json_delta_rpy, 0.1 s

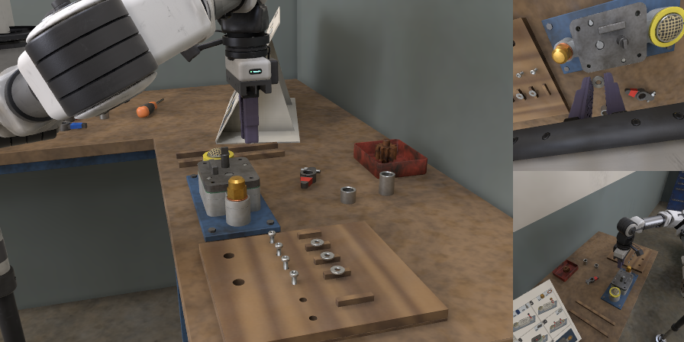R 575 -24 132, 0 0 -100, 1 100 0, 17. Base. Camera 400 -822 383, 21 91 -36, 97 -24 -3

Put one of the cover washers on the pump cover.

{"arm": {"position": {"x": -0.9, "y": 18.3, "z": -2.8}, "grip": 0.11}}
